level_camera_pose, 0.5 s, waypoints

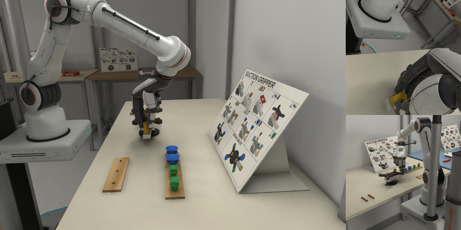R -104 313 849, 0 100 0, -67 0 74, 11, tips 20 51 176, 34 83 177, 8 82 176, -14 61 79, -32 60 72. Base. Camera 1253, -1 31 95, 100 2 0
R474578462500600500433500574011t500500500i500500500m500500500r500500500l500500500 B500500500

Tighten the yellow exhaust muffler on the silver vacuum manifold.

R474578462500600500406500534019t500494500i500506500m500506500r500499502l501499502
